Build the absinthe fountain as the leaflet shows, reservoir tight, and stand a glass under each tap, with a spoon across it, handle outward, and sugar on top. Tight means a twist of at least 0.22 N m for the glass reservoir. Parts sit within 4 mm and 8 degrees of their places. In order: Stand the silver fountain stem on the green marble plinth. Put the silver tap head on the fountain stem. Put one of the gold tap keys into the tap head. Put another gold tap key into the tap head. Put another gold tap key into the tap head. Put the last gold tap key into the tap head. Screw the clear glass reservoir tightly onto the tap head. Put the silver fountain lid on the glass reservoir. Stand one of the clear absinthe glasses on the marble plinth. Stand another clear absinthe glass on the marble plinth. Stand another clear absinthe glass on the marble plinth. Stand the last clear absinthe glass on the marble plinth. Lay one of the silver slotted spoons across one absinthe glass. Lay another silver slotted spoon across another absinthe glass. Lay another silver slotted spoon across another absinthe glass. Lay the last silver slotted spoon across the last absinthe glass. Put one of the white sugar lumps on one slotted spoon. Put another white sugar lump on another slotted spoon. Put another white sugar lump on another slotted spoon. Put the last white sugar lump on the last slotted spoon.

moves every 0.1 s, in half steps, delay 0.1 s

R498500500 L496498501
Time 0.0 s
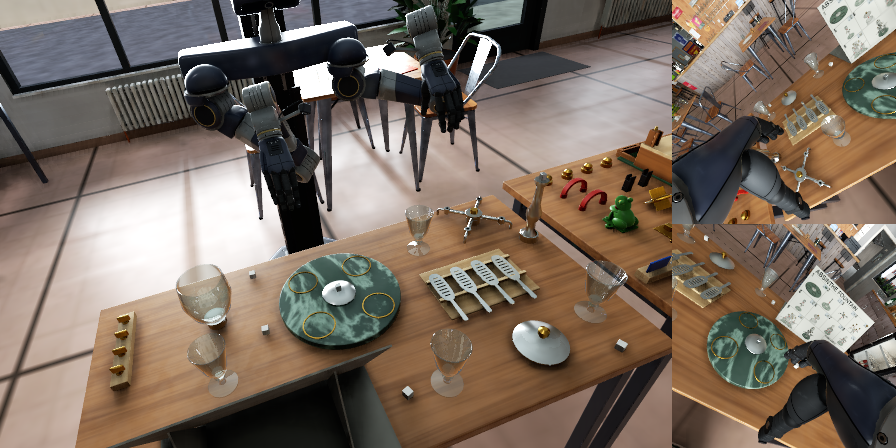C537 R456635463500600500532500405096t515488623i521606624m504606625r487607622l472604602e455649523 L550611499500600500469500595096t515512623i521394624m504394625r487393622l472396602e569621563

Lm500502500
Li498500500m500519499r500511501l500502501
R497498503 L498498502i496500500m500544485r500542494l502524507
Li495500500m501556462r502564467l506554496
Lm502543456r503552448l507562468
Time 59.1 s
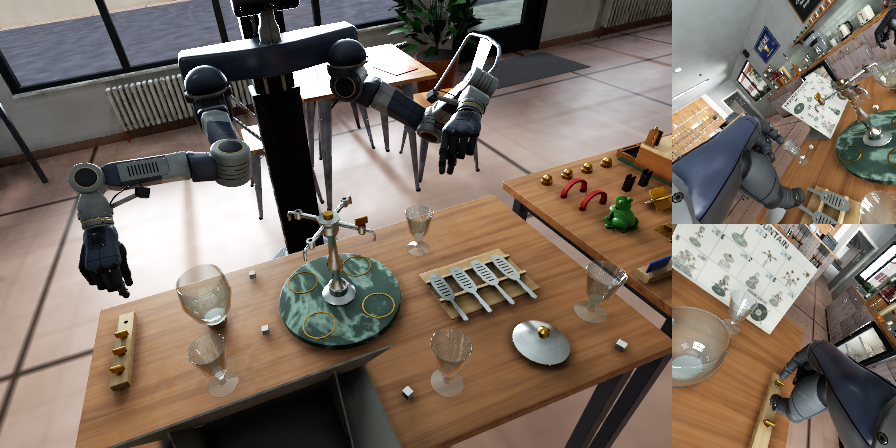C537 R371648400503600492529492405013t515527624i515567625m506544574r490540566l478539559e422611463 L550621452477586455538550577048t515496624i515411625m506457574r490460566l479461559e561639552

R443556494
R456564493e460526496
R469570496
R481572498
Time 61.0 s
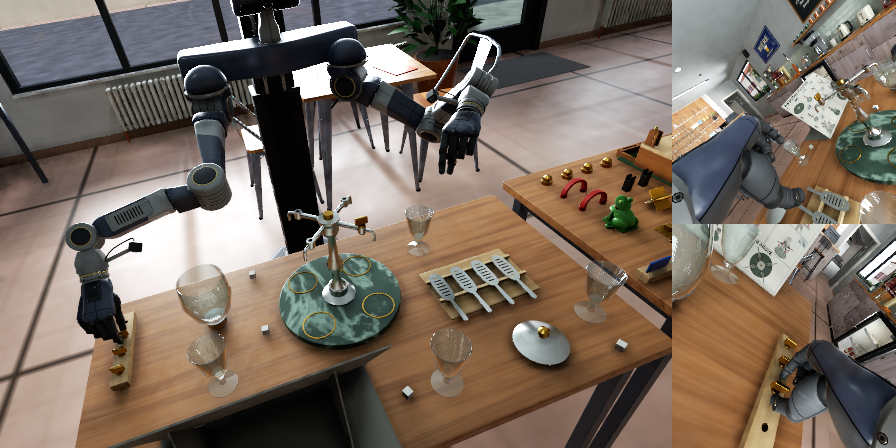C537 R353683397502600492529492405013t515527624i515567625m506544574r490540566l478539559e407626462 L550621452477586455538550577048t515496624i515411625m506457574r490460566l479461559e561639552

hold
Rt500504500i500496500
Rt500505500
R500498500t500505500i500495500
Rt500504500i500495500
Rt500504500i500495500
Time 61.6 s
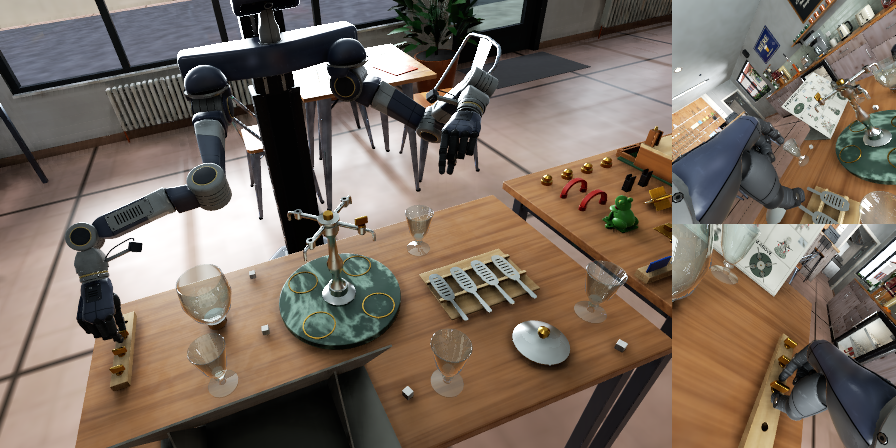C537 R353683397502600492529492405007t515531624i516563625m506544574r490540566l478539559e407626462 L550621452477586455538550577048t515496624i515411625m506457574r490460566l479461559e561639552

Rt500504500i501495500
Rt500504500i501495500
Rt500504500i501495500
Rt499505500i500495500
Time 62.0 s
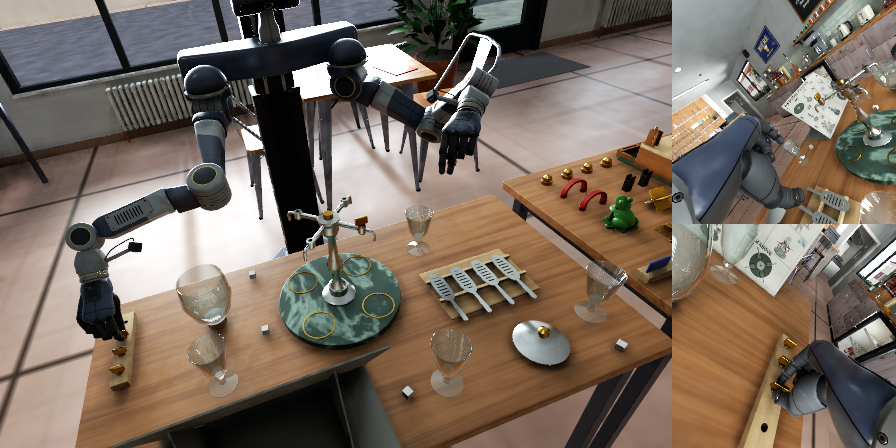C537 R353683397502600492529492405000t515536624i516557626m506544574r490540566l478539559e407626462 L550621452477586455538550577048t515496624i515411625m506457574r490460566l479461559e561639552

Rt500501500
Rt500509497i501491496m500500499r500500499l501500499
Rt502517493i503483492m500500497r500500497l501501498
Rt503523490i504479489l501501497
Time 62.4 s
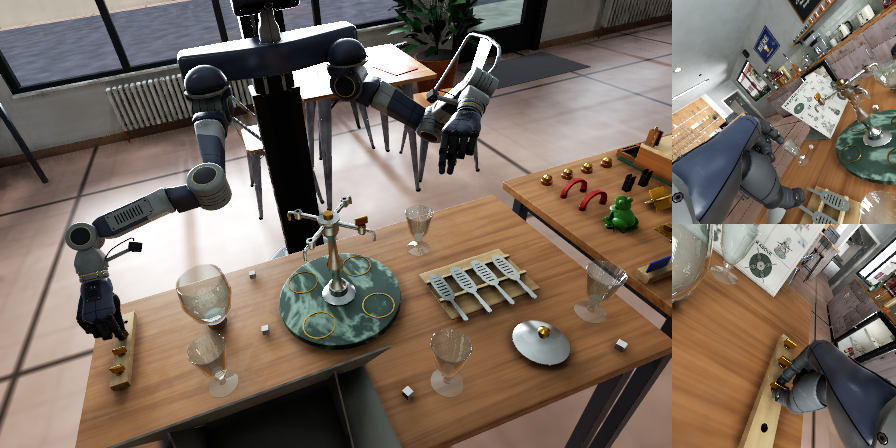C537 R353682397502600492529492405000t515537625i516554626m506544574r490540566l478539559e407626462 L550621452477586455538550577048t515496624i515411625m506457574r490460566l479461559e561639552

Rm500500497r500500497
Rt503522491i504479490m500500497r500500497l500500498
Rm500500497r500500497l500500498
Rm500500497r500500497l500500498
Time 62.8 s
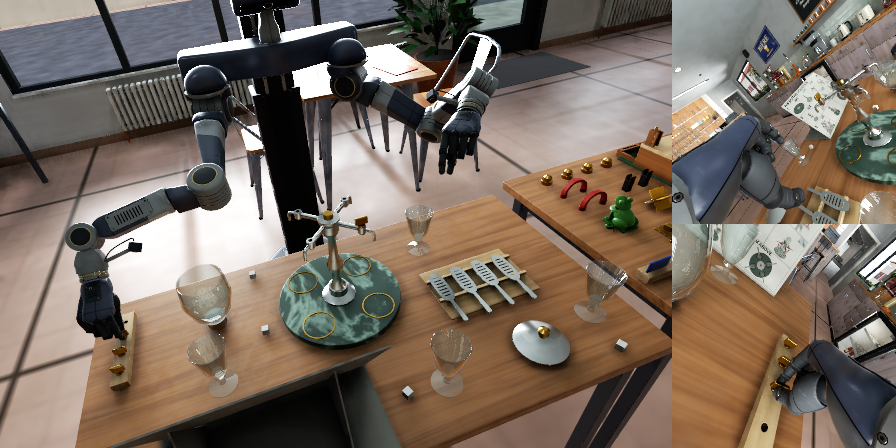C537 R353683397502600492529492405000t515539624i517554625m506544570r490540562l479540556e407626462 L550621452477586455538550577048t515496624i515411625m506457574r490460566l479461559e561639552

hold
Rm500500497r500501497l500501498
hold
hold
R500494502m500500497r500501498l500501498
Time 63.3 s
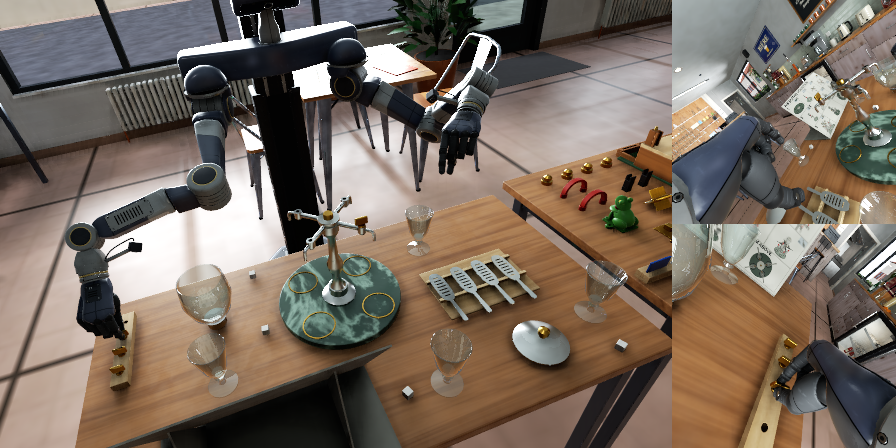C537 R353683397502600492529492405000t515539624i517553625m506544566r490541558l479541553e407626462 L550621452477586455538550577048t515496624i515411625m506457574r490460566l479461559e561639552

R500490502
R500480502
R502470502m500501499r499502499
R505462503e509478496
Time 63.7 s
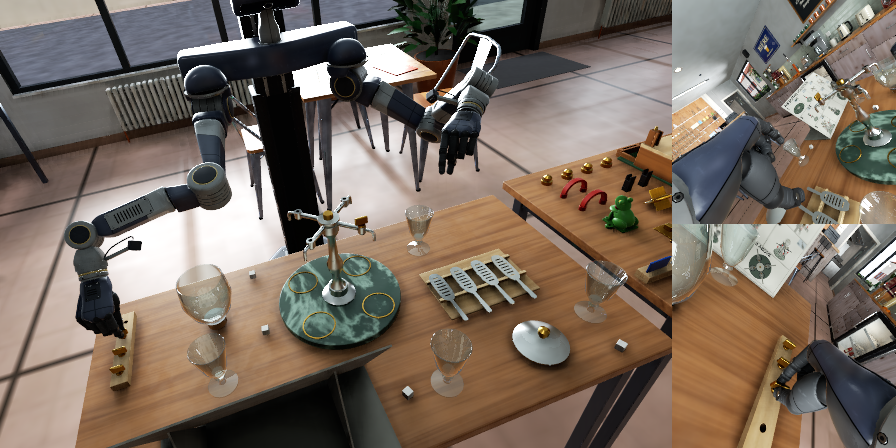C537 R353681397502600492529492405000t515539624i517553625m506544563r490541556l478542551e407625462 L550621452477586455538550577048t515496624i515411625m506457574r490460566l479461559e561639552

R507454505
R513440505
R522430506
R528424508e531466500
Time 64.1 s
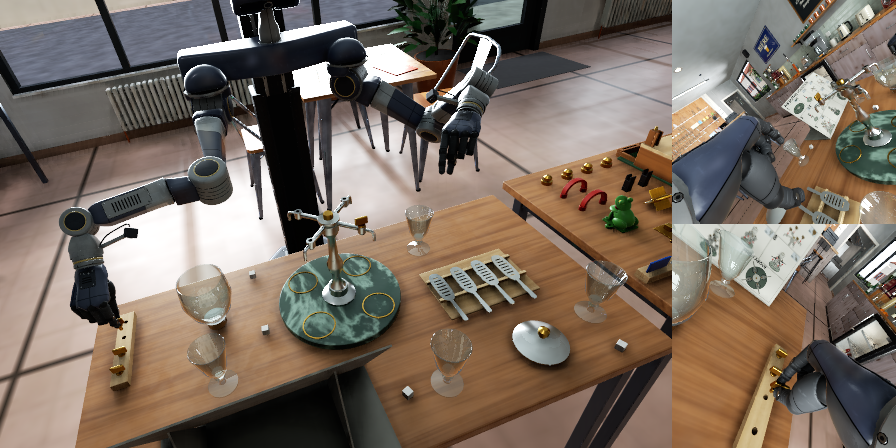C537 R355671398502600492529492405000t515539624i517553625m506545563r490543556l478542551e410621461 L550621452477586455538550577048t515496624i515411625m506457574r490460566l479461559e560639552

R537426511
R549432510
R559442510
R570450510e559478518
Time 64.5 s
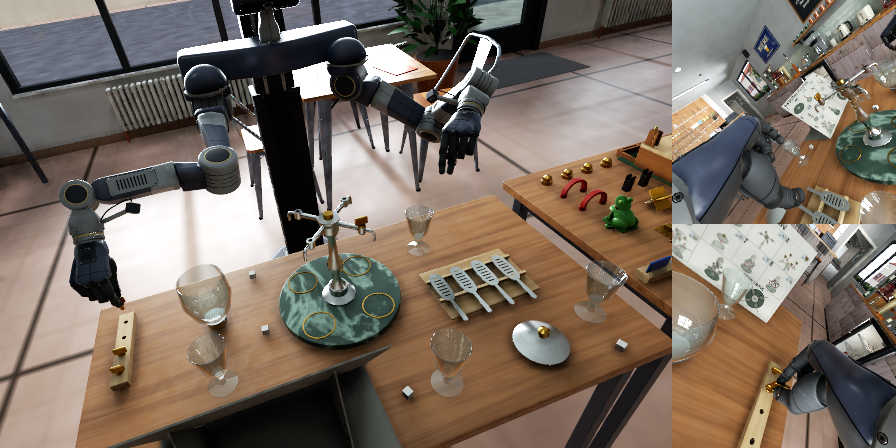C537 R364655399502600492529491405000t515539624i517553625m506545563r490543556l478542551e418614462 L550621452477586455538550577048t515496624i515411625m506457574r490460566l479461559e560639552

R577452508
R579452508
R579454508t504522491e560482530
R579454506
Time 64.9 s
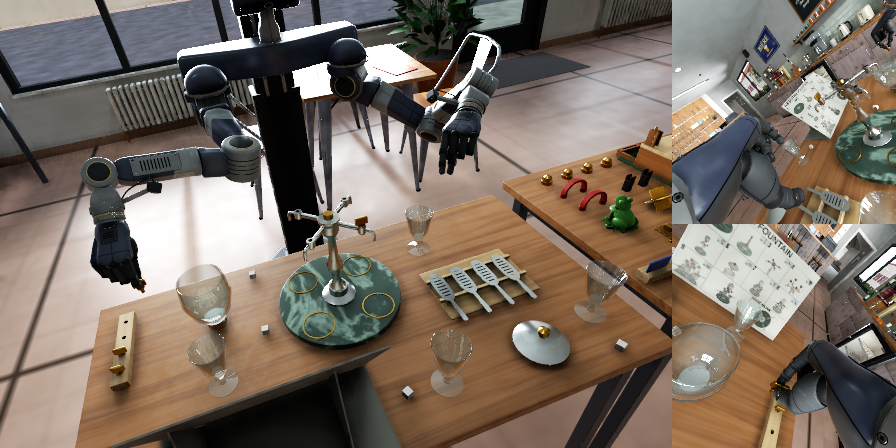C537 R380644401502600492529491405000t515539624i517553625m506545563r490543556l478542551e432610467 L550621452477586455538550577048t515496624i515411625m506457574r490460566l479461559e561639552

R577452506
R577452506e548482535
R577452506
R573452507
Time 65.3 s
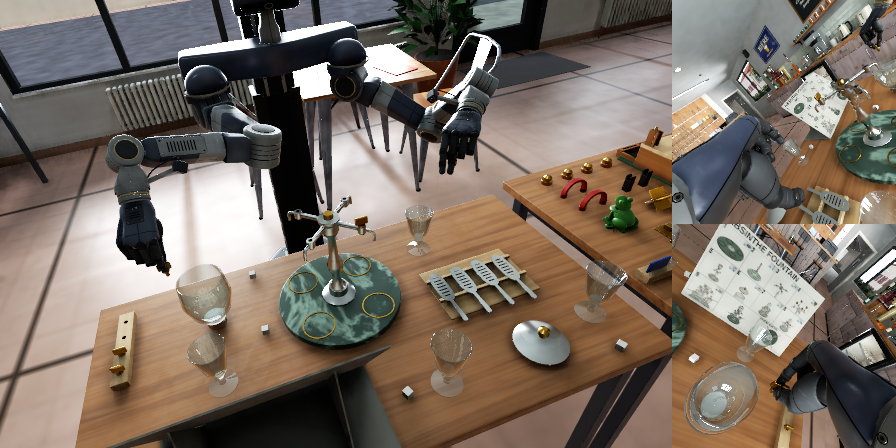C537 R397634402502600492529492405000t515539624i517553625m506545563r490543556l478542551e443606474 L550621452477586455538550577048t515496624i515411625m506457574r490460566l479461559e561639552

R571454507
R573456505e534484534
R579460504
R582466501
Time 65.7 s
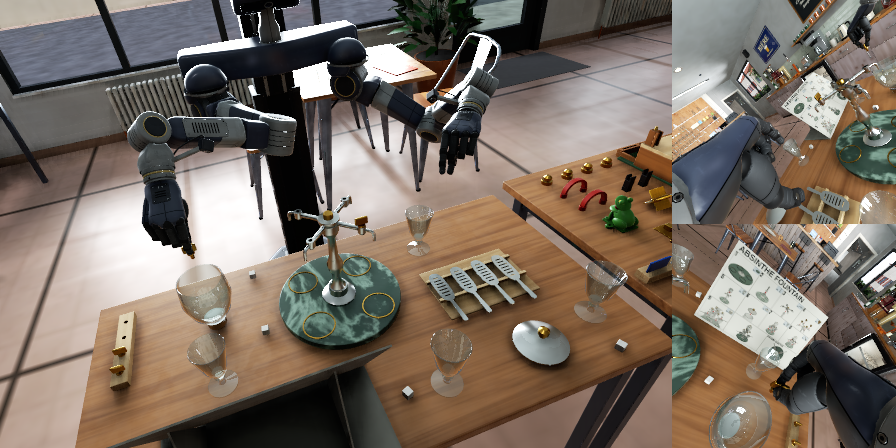C537 R414624403502600492529492405000t515539624i517553625m506545563r490543556l478542551e451603481 L550621452477586455538550577048t515496624i515411625m506457574r490460566l479461559e560639552

R582474501e528496535
R584476500 Le503504493
R586478502e523496532
R586476500
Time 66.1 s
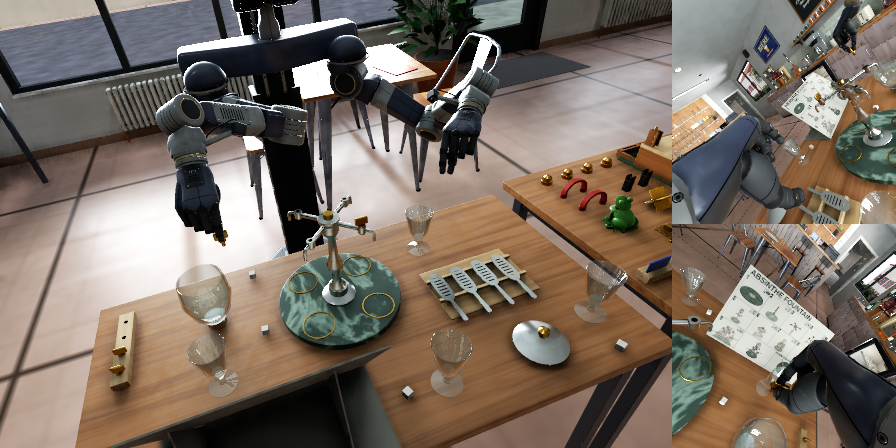C537 R433618403502600492529492405000t515539624i517553625m506545563r490543556l478542551e458602489 L550621452477586455538550577048t515496624i515411625m506457574r490460566l479461559e560639552

R584472499
R582480501
R580482501
R575494506e513498522
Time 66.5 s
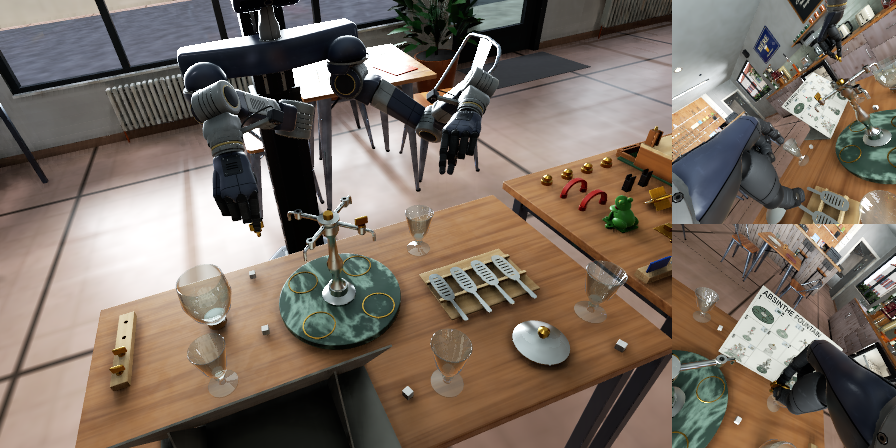C537 R452613402502600492529492405000t515539624i517553625m506545563r490543556l478542551e461601494 L550621452477586455538550577048t515496624i515411625m506457574r490460566l479461559e560639552

R566504512 Le505504495
R559514516e513514524
R548520516t505522491
R535522513
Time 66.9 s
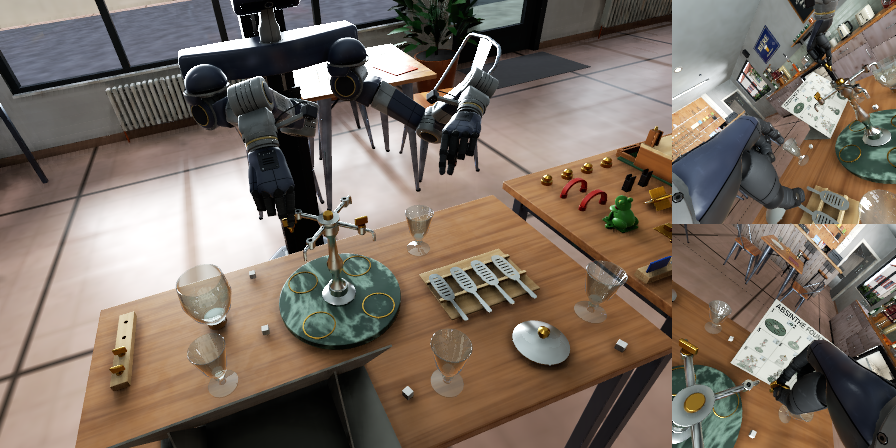C537 R467614404502600492529492405000t515539624i517553625m506545563r490543556l478542551e464602499 L550622453477586455538550577048t515496624i515411625m506457574r490460566l479461559e560639552

R522526510
R511518506
R503512503
R498504502
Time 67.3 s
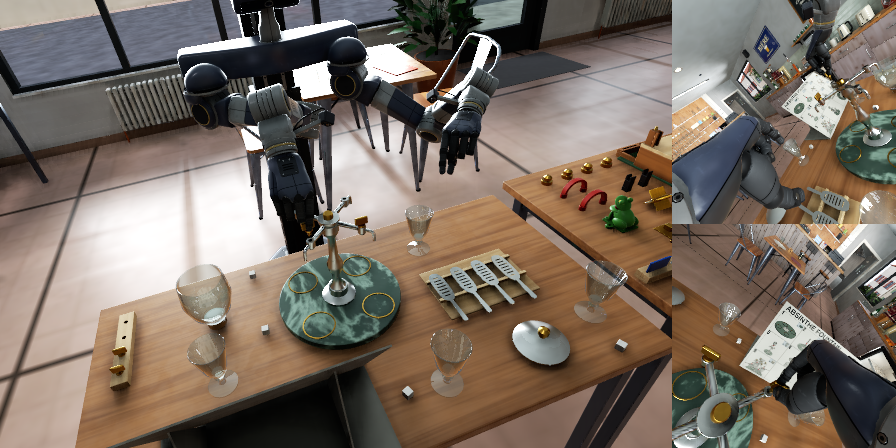C537 R473619406502600492529492405000t516539624i517553625m506545563r490543556l478542551e465605503 L550621452477586455538550577048t515496624i515411625m506457574r490460566l479461559e560639552

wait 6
R496498501
hold
hold
hold
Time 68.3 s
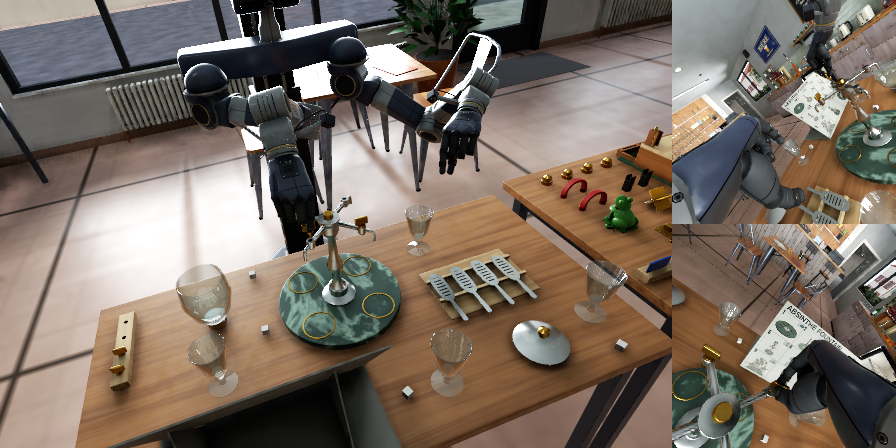C537 R474619406502600492529492405000t516539624i517553625m506545563r490543556l478542551e465606503 L550621452477586455538550577048t515496624i515411625m506457574r490460566l479461559e560639552

R496500501
R496502499
R495504497
R495506497
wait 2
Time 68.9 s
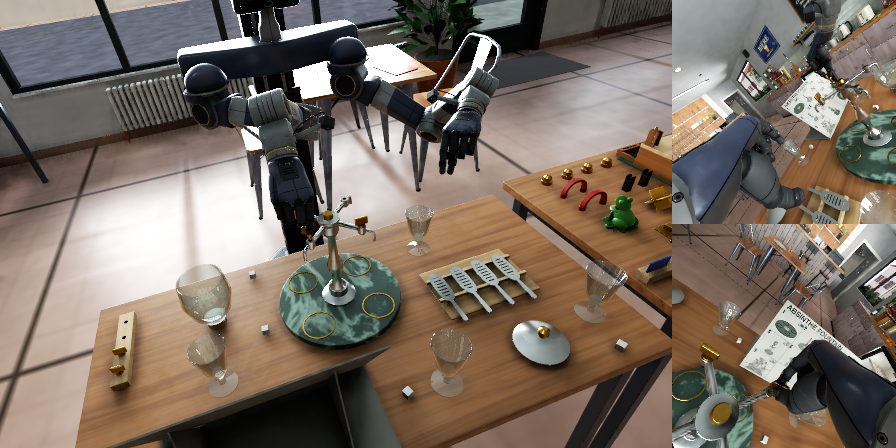C537 R473620405502600492529492405000t516539624i517553625m506545563r490543556l478542551e465606502 L550621452477586455538550577048t515496624i515411625m506457574r490460566l479461559e560639552

hold
R498500502
R497502503
R496504501
R498506500
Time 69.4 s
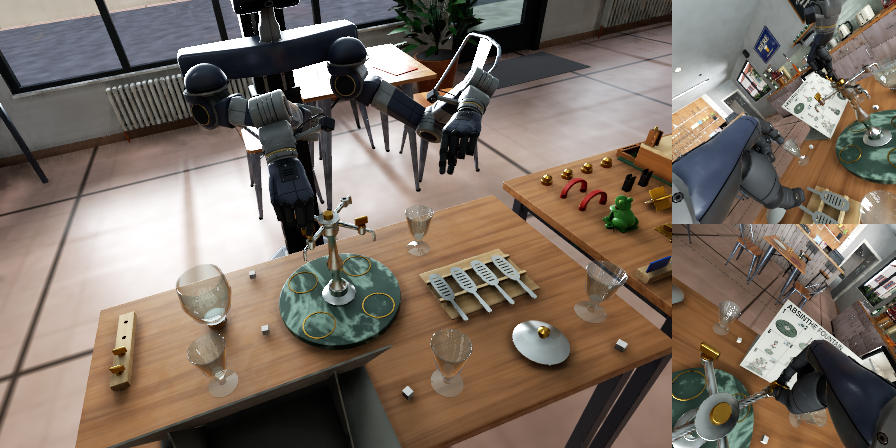C537 R473621405502600492529492405000t516539624i517553625m506545563r490543556l478542551e465607502 L550621452477586455538550577048t515496624i515411625m506457574r490460566l479461559e560639552

R498506500
R498506500
R497504503
R497504503
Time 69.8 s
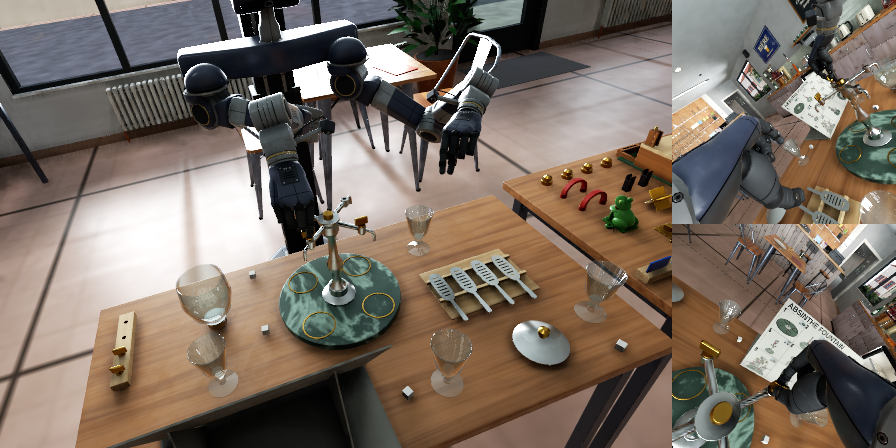C537 R473622405502600492529492405000t516539624i517553625m506545563r490543556l478542551e465608502 L550621452477586455538550577048t515496624i515411625m506457574r490460566l479461559e560639552

R497506503
R496506501
R498504500
R496504501
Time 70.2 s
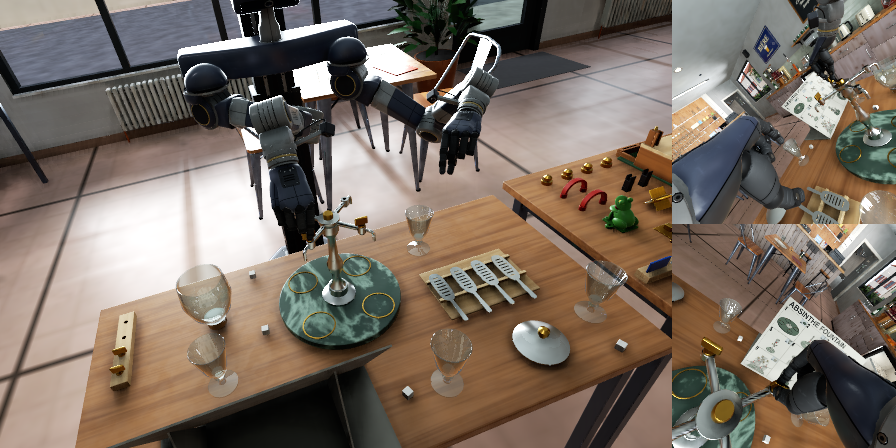C537 R473624405502600492529492405000t516539624i517553625m506545563r490543556l478542551e465609503 L550621452477586455538550577048t515496624i515411625m506457574r490460566l479461559e560639552

R497502503
hold
hold
Rt503517493i502484493
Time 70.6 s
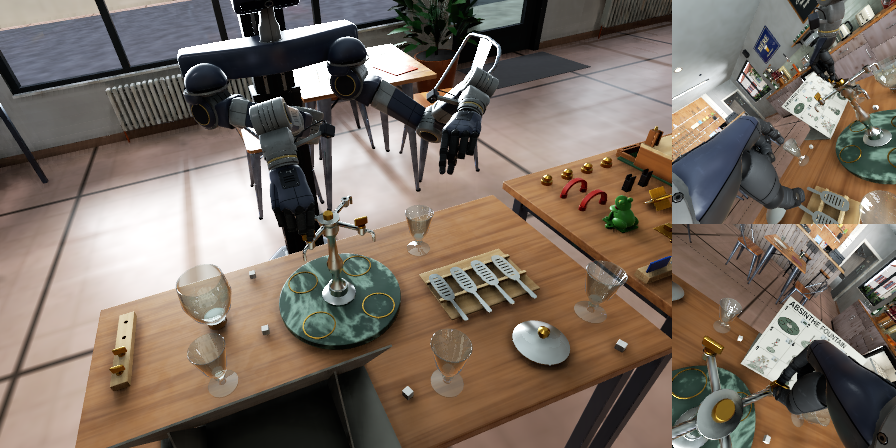C537 R473624405502600492529492405000t516539624i517554625m506545563r490543556l478542551e465609503 L550621452477586455538550577048t515496624i515411625m506457574r490460566l479461559e560639552

Rt501506498i501494498
Rt500499500i500501500
R496498501t500498500i500502500
Rt500497500i500503500
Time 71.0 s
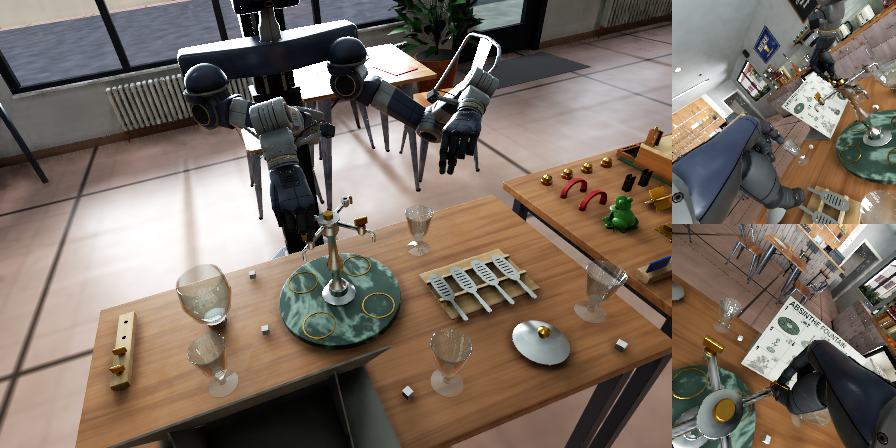C537 R473624405502600492529492405000t515538624i516555625m506545563r490543556l478542551e465609503 L550621452477586455538550577048t515496624i515411625m506457574r490460566l479461559e560639552

Rt501496500i500504500
Rt500490500i499511500m500498503r500498504l500499504
Rt500492500i499509500m500499503r500499504l500499503
Rm500499507r500498507l501498506
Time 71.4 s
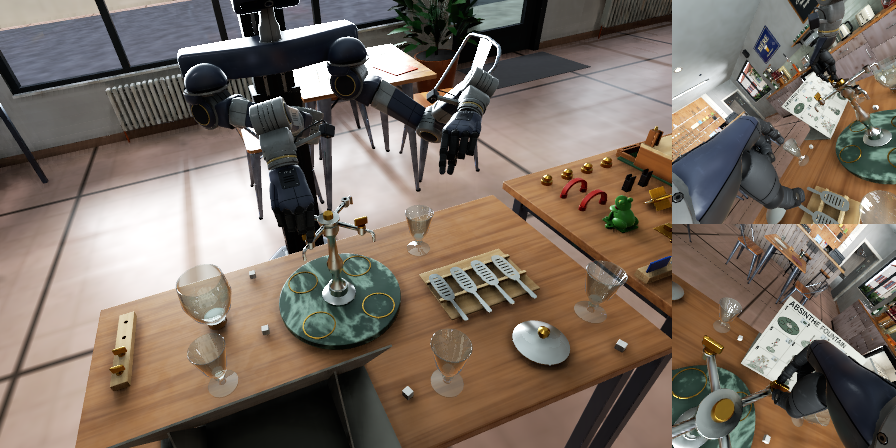C537 R473624405502600492529492405004t516533624i516560625m506545564r490542557l478541552e465609503 L550621452477586455538550577048t515496624i515411625m506457574r490460566l479461559e560639552

Rm500501505l500499503
R498496502m500500504r500500504l500500503
R498488502m500500502r500500502l500500502
R497474503m500500502r500500502e501480496
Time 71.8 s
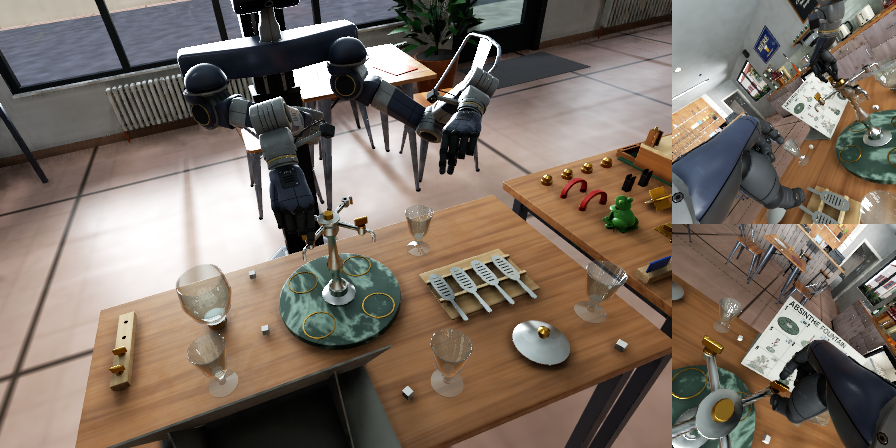C537 R473624405502600492529492405013t515527624i516566625m506544570r490541563l478540557e465609503 L550621452477586455538550577048t515496624i515411625m506457574r490460566l479461559e560639552

R492460500m500500502
R485454499m500500502r500500502l501500501
R469458496m500500502
R452476496m500500502
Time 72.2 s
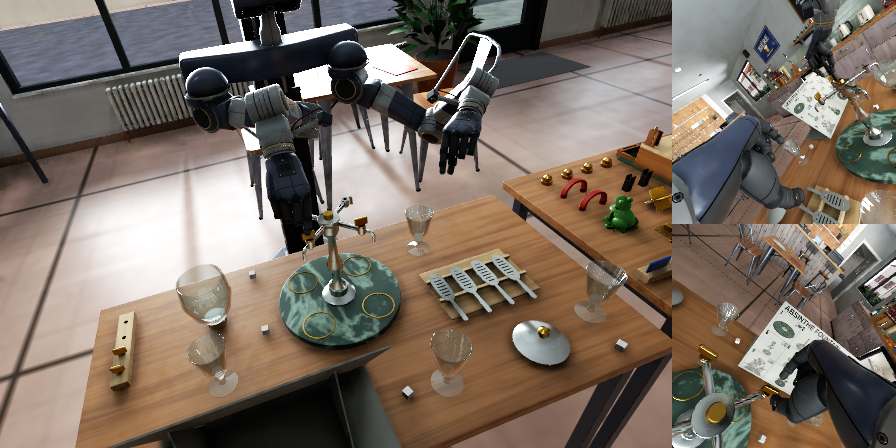C537 R472617405502600492529492405013t515527624i516566625m506543572r490541565l478540558e465604501 L550621452477586455538550577048t515496624i515411625m506457574r490460566l479461559e561640551

R437488493
R424498490e490492480
R416506489
R410510489
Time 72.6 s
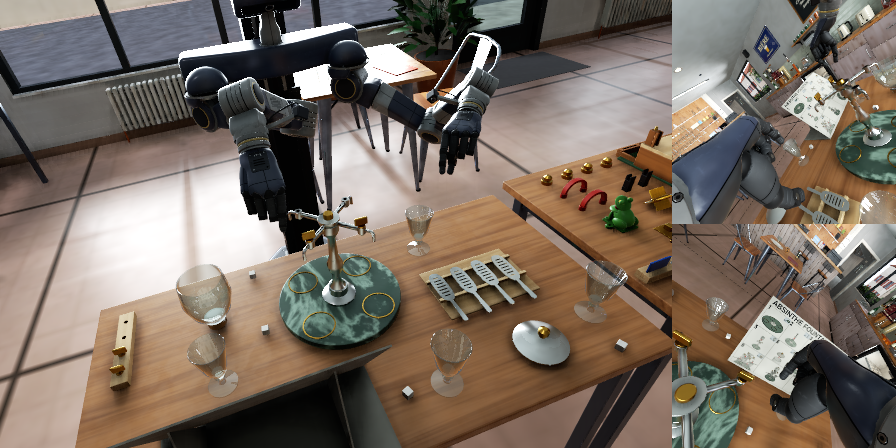C537 R459614403502600492529492405013t515527624i516566625m506543574r490541566l479540559e463601497 L550621452477586455538550577048t515496624i515411625m506457574r490460566l479461559e561639552

R408512489
R410510489e476494464
R412514488
R412514490
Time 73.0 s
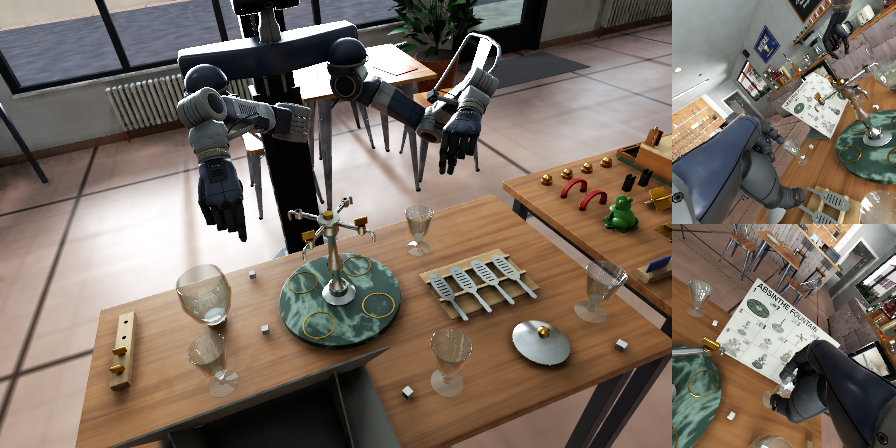C537 R440616401503600492529492405013t515527624i516566625m506543574r490541566l479540559e459601490 L550621452477586455538550577048t515496624i515411625m506457574r490460566l479461559e561640552

R412518490
R414526490e470502464
R418532489
R421538486
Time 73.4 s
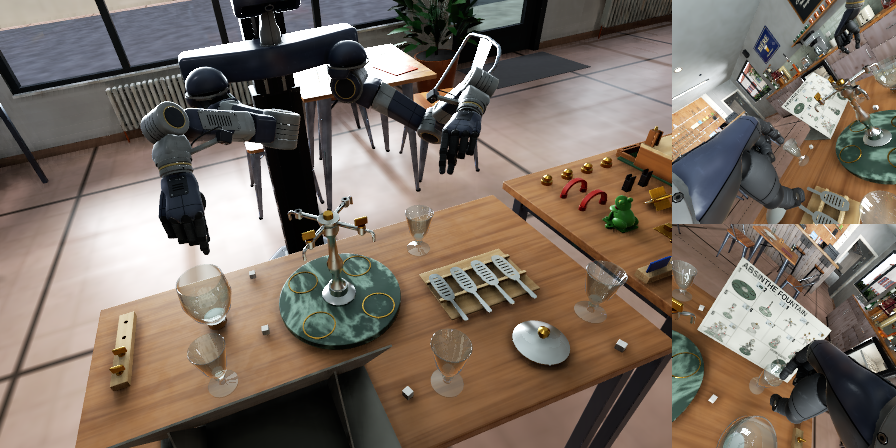C537 R422621398503600492529492405013t515527624i516566625m506543574r490541566l479540559e452601482 L550621452477586455538550577048t515496624i515411625m506457574r490460566l479461559e561640552

R421544486
R421546484e460514466
R423546486
R424544488
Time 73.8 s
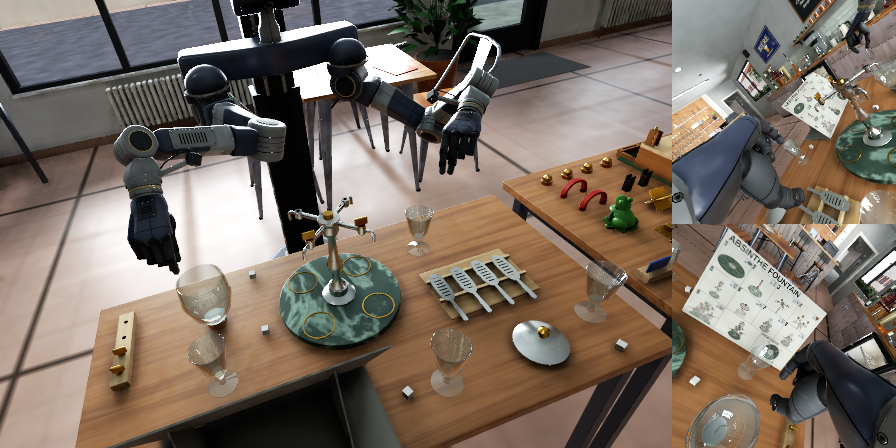C537 R405630395502600492529492405013t515527624i516566625m506543574r490541566l479540559e444604474 L550621452477586455538550577048t515496624i515411625m506457574r490460566l479461559e560639552

R424542488
R422540488e449512470
R421540486
R419542487
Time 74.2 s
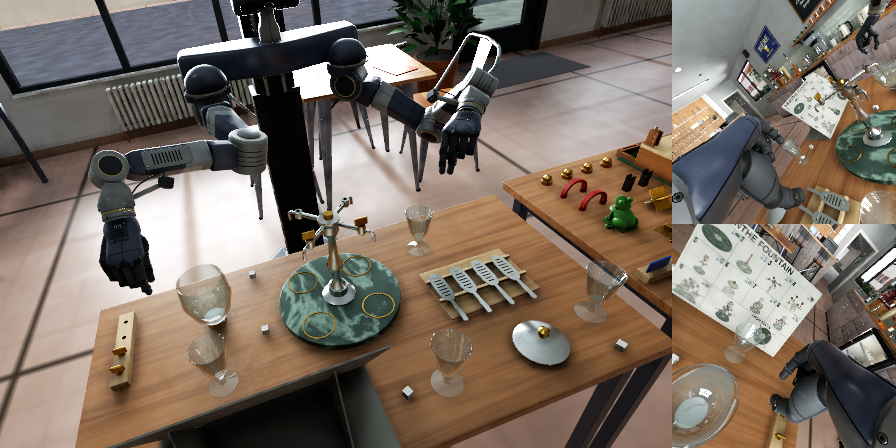C537 R388640392502600492529492405013t515527624i516566625m506543574r490541566l479540559e433607467 L550621452477586455538550577048t515496624i515411625m506457574r490460566l479461559e560639552

R420544488
R424546488e438514478
R428548487
R436552487
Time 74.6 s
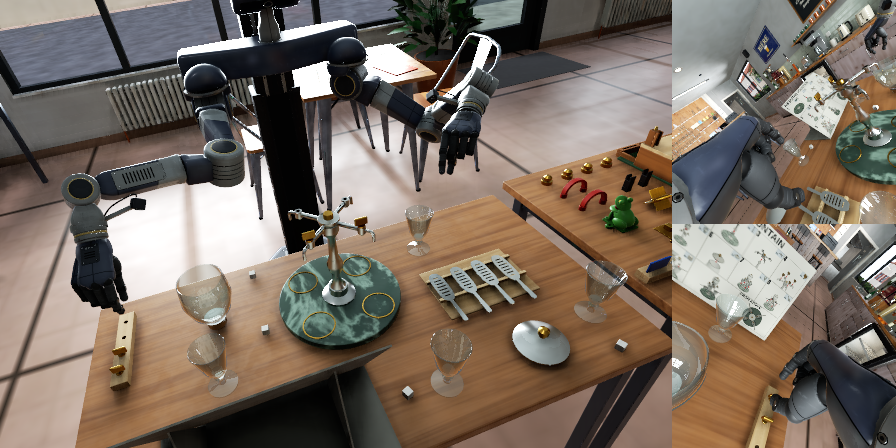C537 R371649388503600492529492405013t515527624i516566625m506543574r490541566l479540559e419610462 L550621452477586455538550577048t515496624i515411625m506457574r490460566l479461559e560639552

R449562490
R464570493
R475574497e476530501
R484570499
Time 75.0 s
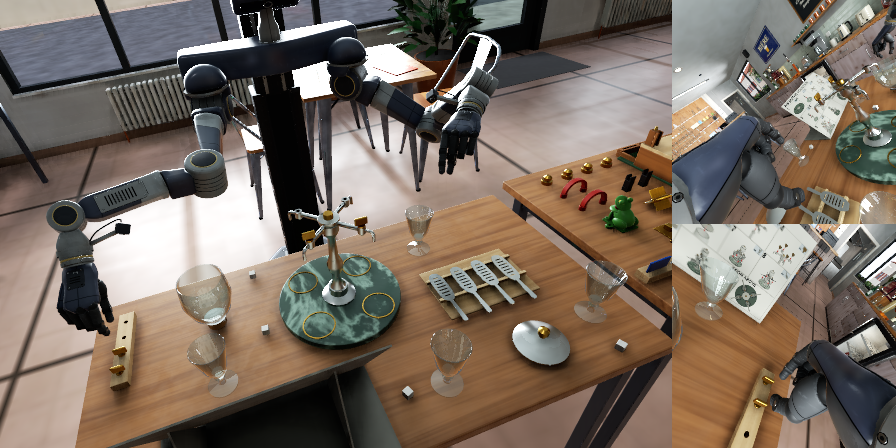C537 R360663386503600492529492405013t515527624i516566625m506543574r490541566l479540559e408616460 L550621452477586455538550577048t515496624i515411625m506457574r490460566l479461559e560639552

R490562502
R494552501
R497544503
R498532502
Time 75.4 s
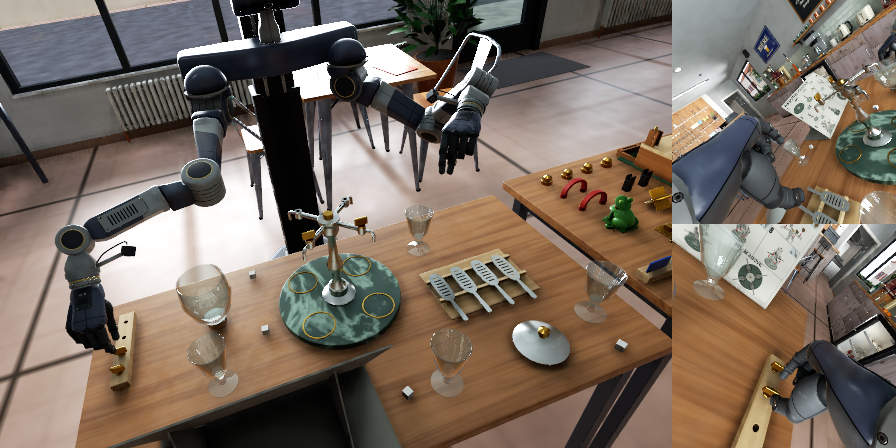C537 R357677386503600492529492405013t515527624i516566625m506543574r490541566l479540559e404622461 L550621452477586455538550577048t515496624i515411625m506457574r490460566l479461559e561639552

R500520500
R502512502
R500504502
hold
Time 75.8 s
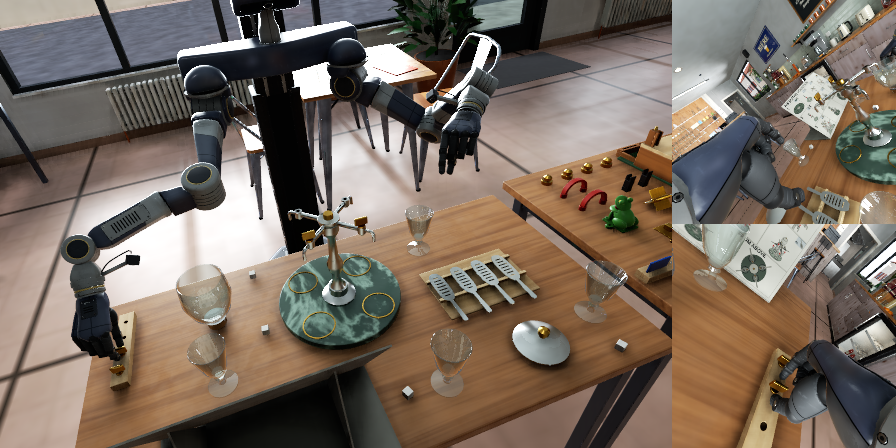C537 R357683386503600492529492405013t515527624i516566625m506543574r490541566l479540559e404625461 L550621452477586455538550577048t515496624i515411625m506457574r490460566l479461559e561639552

hold
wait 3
R502498502
hold
hold
